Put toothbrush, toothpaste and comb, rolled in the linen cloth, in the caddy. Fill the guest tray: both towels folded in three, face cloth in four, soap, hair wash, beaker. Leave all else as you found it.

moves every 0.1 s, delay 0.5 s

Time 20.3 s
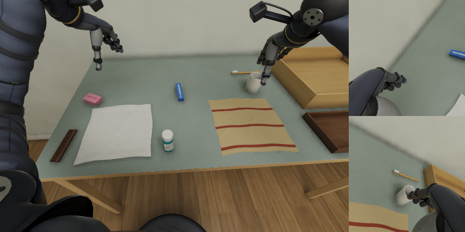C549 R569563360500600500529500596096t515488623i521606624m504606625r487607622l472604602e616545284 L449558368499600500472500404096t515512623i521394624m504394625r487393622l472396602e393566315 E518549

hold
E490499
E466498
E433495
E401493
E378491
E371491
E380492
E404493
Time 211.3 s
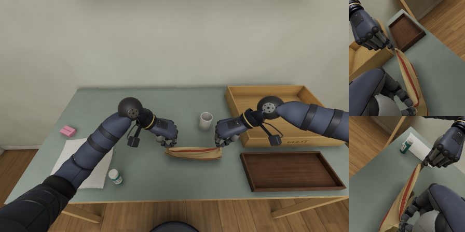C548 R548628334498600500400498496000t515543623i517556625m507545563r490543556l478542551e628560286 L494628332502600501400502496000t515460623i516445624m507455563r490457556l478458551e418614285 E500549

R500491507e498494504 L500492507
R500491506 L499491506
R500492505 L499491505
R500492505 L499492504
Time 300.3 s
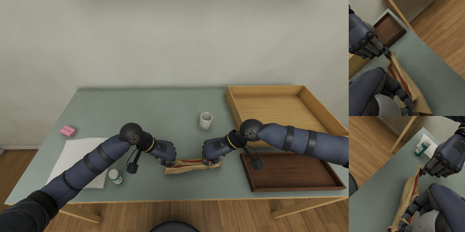C548 R537643322500600500400500492000t516542623i517556624m506545563r490543556l478542551e625573286 L493646319501600501400501500000t514456623i516445624m507455563r490457556l478459551e410616274 E500549

R500500502 L500500502
R500501505 L500500504
R500501508 L500500507
R500502511 L499500510
R500504513e495499508 L499500512
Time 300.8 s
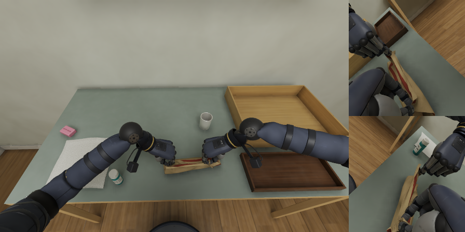C548 R537643322500600499400500493000t516542623i517556624m506545563r490543556l478542551e625573286 L493646320501600501400501500000t514456623i516445624m507455563r490457556l478459551e409616274 E500549

R500505514 L499500513
R500505514 L499500514
R500505512 L500500514
R500506511 L499501513
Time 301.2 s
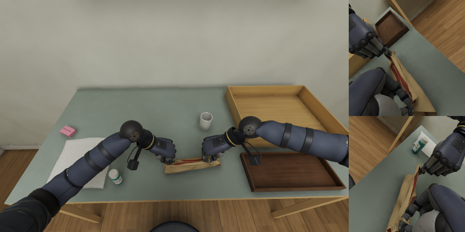C548 R537644326500600499400500493000t516542622i517556624m506545563r490543556l478542551e623574288 L492646323501600501400501500000t514456623i516445624m507455563r490457556l478459551e410616276 E500549

R500507510 L498503513
R501509510 L499507513
R501511509 L499509513
R501512507 L499511511
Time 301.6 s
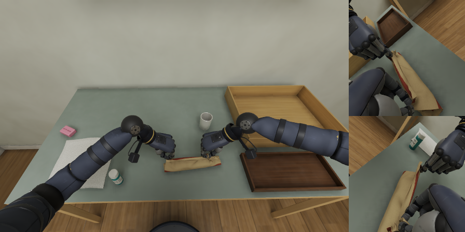C548 R537646331500600499400500493000t516542622i517556624m506545563r490543556l478542551e621575291 L492646329501600501400501500000t514456622i516445624m507455563r490457556l478459551e412615279 E500549

R500512506 L499512510
R500511505501500500500 L500513509
R501511505 L500513507
R500512504 L500513506
